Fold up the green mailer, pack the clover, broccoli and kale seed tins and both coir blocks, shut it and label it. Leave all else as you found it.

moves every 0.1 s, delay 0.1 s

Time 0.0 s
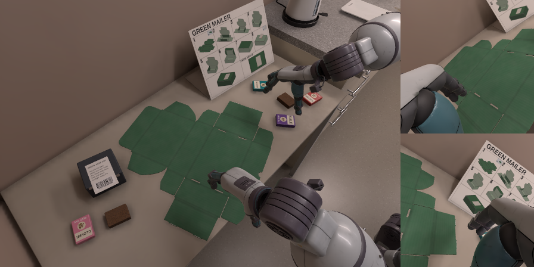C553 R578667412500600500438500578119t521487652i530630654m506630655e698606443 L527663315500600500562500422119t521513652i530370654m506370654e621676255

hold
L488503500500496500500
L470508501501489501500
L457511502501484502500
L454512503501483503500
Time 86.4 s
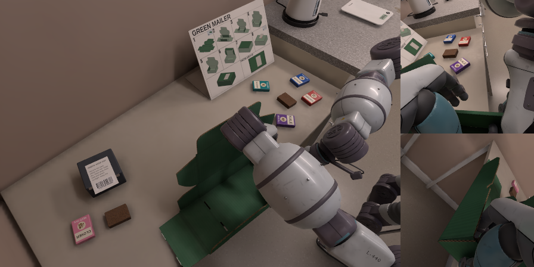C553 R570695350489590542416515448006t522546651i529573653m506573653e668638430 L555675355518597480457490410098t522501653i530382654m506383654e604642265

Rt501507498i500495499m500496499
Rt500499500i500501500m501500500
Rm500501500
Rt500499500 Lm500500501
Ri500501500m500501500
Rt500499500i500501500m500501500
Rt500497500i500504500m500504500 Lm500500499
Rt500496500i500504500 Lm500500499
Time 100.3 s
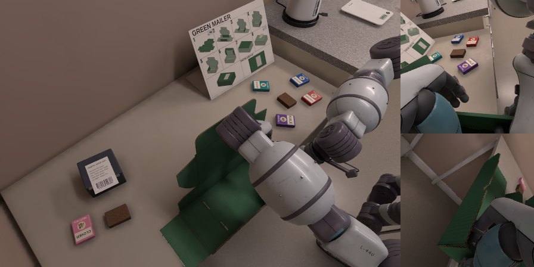C553 R569696352494589545418521447006t521543653i529569655m505570654e666637429 L553676360519597484461492408086t522495653i530390654m506388654e603643268

Lt500489500i500511500m500511500
Lt500489500i500511500m500511500
Lt500491500i500505500m500505500
Lt500498500i500504500m500505500
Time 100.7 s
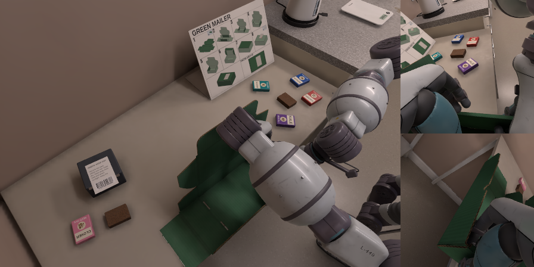C553 R569696352494589545418521447006t521543653i529569655m505570654e666637429 L553676360519597484461493408059t522482653i530403654m506402654e603643268

Lt500498500m499504500
L500499500t500501500i500501500m499501500
Lt500495500i500504500m500501500
Lt500489499i500507499m500503499
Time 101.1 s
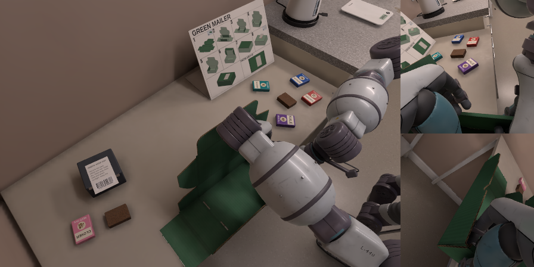C553 R569696352494589545418521447006t521543653i529569655m505570654e666637429 L553676360519597484462493408054t522480653i529405654m506405654e603643268

Lt500487498i500508499m500504499
Lt499503500i500498500m500501500
Li500495501m500498501
L499503500m500498501
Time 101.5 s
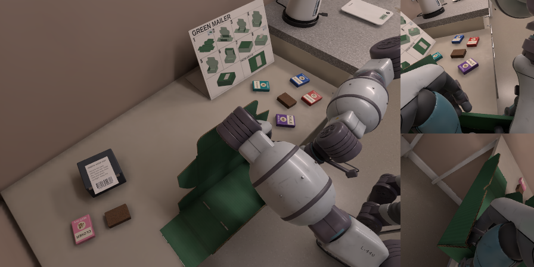C553 R569696352494589545418521447006t521543653i529569655m505570654e666637429 L553676360519597484462493408044t521473652i529410654m506408654e603643268

L499509500
L500514500
Rt503514496 L500515500
L499512500
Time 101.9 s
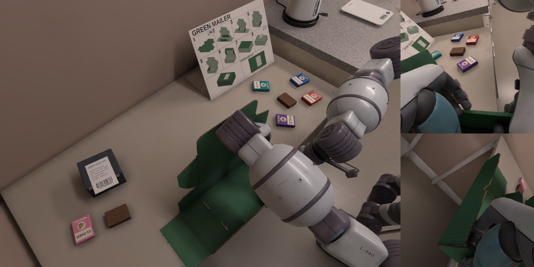C553 R569696352494589545418521447006t521543653i529569655m505570654e666637429 L553680360520597484461493408052t521478653i530407654m506406655e604644268

L500511500
L501512500
L501515500m499496501
L501516499i500498501m499495502
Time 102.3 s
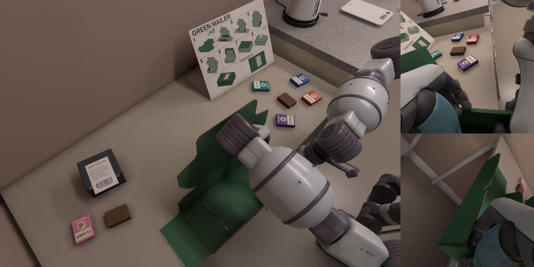C553 R569696352494589545418521447006t521544653i529570655m505571655e666637429 L552682360519597486462495408049t521478653i530408654m506410653e605645268

Lm499494502
Lm499492502
Li500496502m498492503
Lm498491503
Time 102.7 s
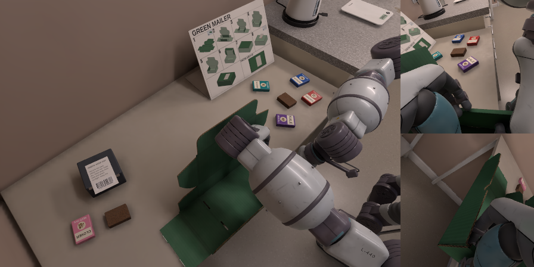C553 R569696352494589545418521447006t520544653i529570655m505571655e666637429 L552682360520597488462496408049t521478653i530408654m506410653e605645268

L500511499m498490503
L500503499i500496501
L500494500i500496501m498490503e497498501
L501486501
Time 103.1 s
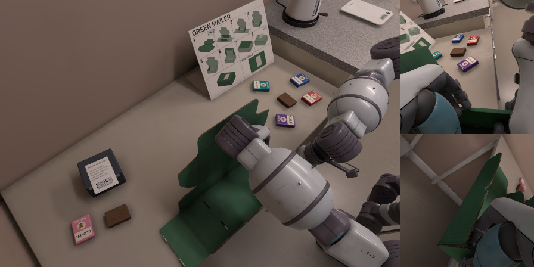C553 R569696352494589545418521447006t520544653i529570655m505570654e666637429 L552681359520597486462495408052t521478653i530405655m505407654e605645268

L500483501i500501499m499492501
L500489501i500502499m500497500
Li500502499
L500501500m500502499
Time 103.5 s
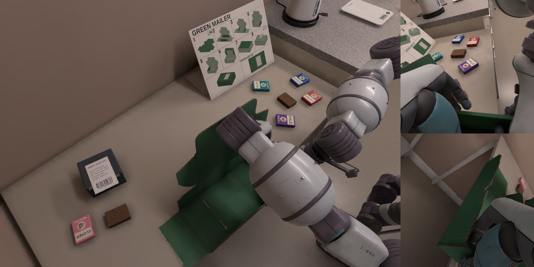C553 R569696352494589545418521447006t521544653i529570655m505570654e666637429 L553676360519597484462493408056t521478653i530405655m505399656e603644268

Lm501503499
Lm501505498
Lm501505499
Lm500504499
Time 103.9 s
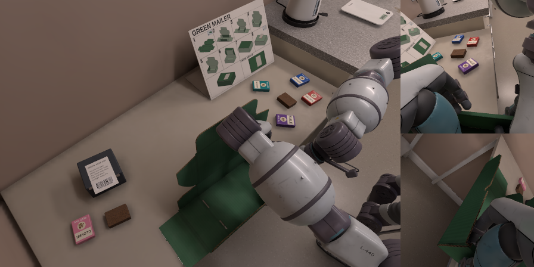C553 R569696352494589545418521447006t521544653i529570655m505570654e666637429 L552676360519597484461493408054t521479653i530406654m506403655e603644268

L500502499m500503499
hold
hold
hold
L495491500500497500500t501497500i500503500m500503500
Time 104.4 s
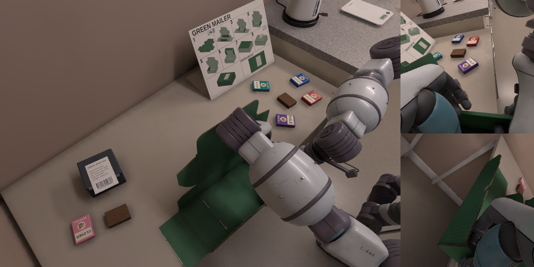C553 R569696352494589545418521447006t521544653i529570655m505570654e666637429 L552677360519597484461493408052t521479653i530406654m506406654e603644268

L489482500500494500500t501498500i500501500m500500501
L480483501499488501500t501494500i500504500m500501501
L474494502499484501500t501489499i500507499m500502500
L471499502500481501500t501487498i500508499m500504499
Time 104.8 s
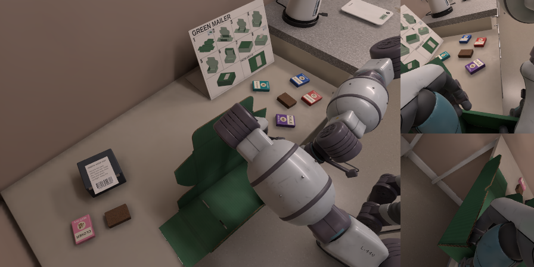C553 R569696352494589545418521447006t521544653i529570655m505570654e666637429 L548671360520597485470492405048t522476653i530408654m506408655e602642268

R499501501 L470499501500481501500t499503500i500498500m499500500
R496500509500496500500 L471498501500481501500i500495501
R493501518500492500500e501491519 L472498501500481502500m499497501
R491501524500489500500 L476498500500481502500t500503501
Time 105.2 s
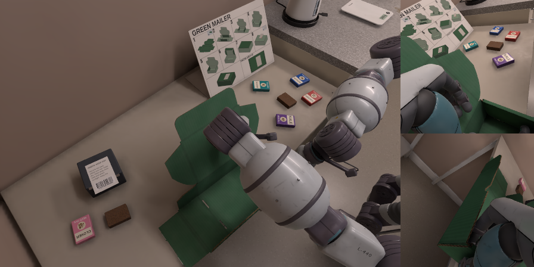C553 R568696353493589545419521445006t521544653i529570655m505570654e666636430 L536670361523597491497492400042t521472652i530410654m506410654e600642270

R490502525500489499500 L479499497500481502500
R489501524500489499500 L485499494500481502500m499498500
R489501522500489500500 L490498490501481502500
R489500522500489500500 L496498488502482503500e519510487
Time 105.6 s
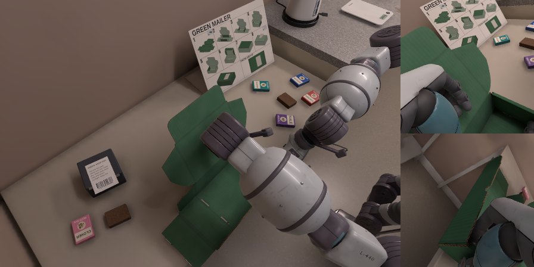C553 R564696363486589544429521433006t521544653i529570655m505570654e666632439 L527669360523597497524492403046t521475653i530409655m506409655e602642268

R489501522500490500500 L500498486502482503500
R488501523500490500500 L503498485502482502500
R487500522500489499500 L505498483502482502500
R487501522500489499500 L505498483502481503500m501501500
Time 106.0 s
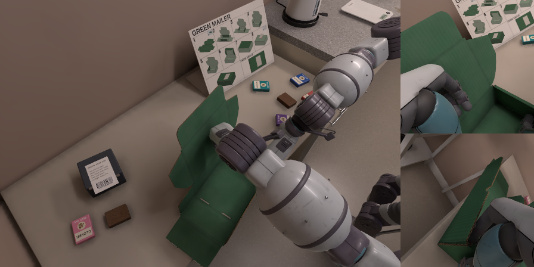C553 R559696372479589541440521423006t522544653i529570655m505570654e667628445 L526668355519598506549496413047t521475653i530409655m505408655e611647262

R487501522500489500500 L505498483503481503500
R486500522500489500500 L506498484503482502500
R485500522500489500500e496487507 L506498484502482502500
R485501521500489500500 L505498484502482502500
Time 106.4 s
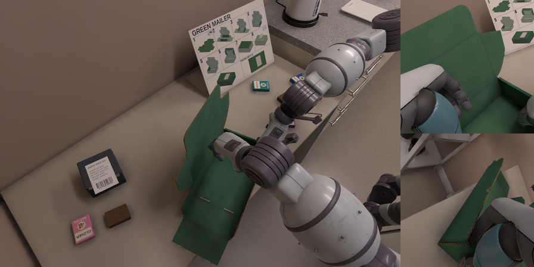C553 R553696381473589537453522414006t522544653i529570655m505570654e667624450 L528667348513598515571501430046t521475653i530409655m506409654e623652256

R485501520500489500500 L505499484502482502500
R485501519500489499500 L506499484502482503500
R484500520500489500500t501513496i500491496m500498499 L506498484502482503500
R483500520500489500500 L506498484502482502500
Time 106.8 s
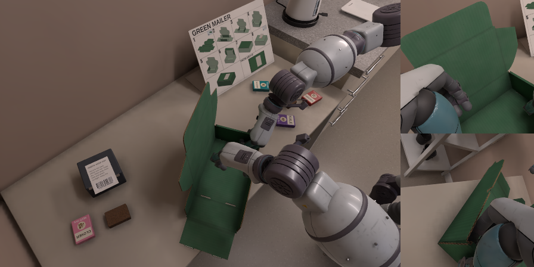C553 R547696389467589532468521408005t522544653i530570655m505569654e665620451 L530666341505598521587506451046t521475653i530409655m506409654e635658255

R482501519500488500500 L506498485502482502500e525517510
R482501518501488500500 L506498485502482502500e524517513
R483500518501489500500 L506498485501482502500
R482500518501489500500 L505497485501482503500
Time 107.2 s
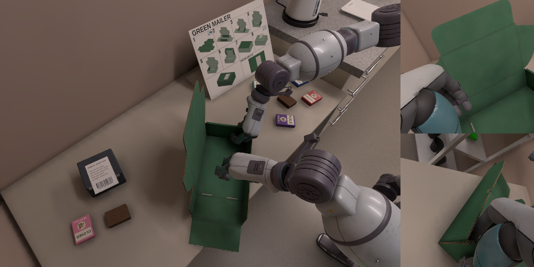C553 R539696397462589525484521403005t522544653i530570654m505569654e662618447 L532665334496597525597510477046t521475653i530409655m506409654e646665258

R483501517501489500500 L505498486502483502500
R489500510501493500500 L503500491501489501500
R496500504
hold
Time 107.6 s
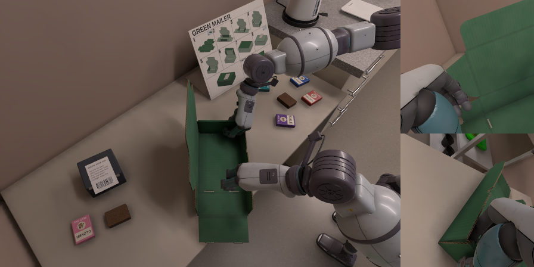C553 R533696403459589520498521402005t522544653i530571654m505569654e657617441 L533664328487596525599513500046t521475653i530409655m506409654e654670264

hold
hold
R500500500500499500500
hold
